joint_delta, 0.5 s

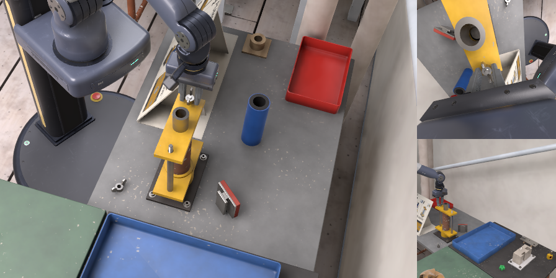R joints -4 23 92 0 66 -116, 465 27 1002, -1 0 -100, -87 -49 1, 25. Torso joints 490. Base. Camera 1044 -571 2080, -36 42 -83, 70 72 6

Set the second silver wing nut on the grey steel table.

R499500498498503404475
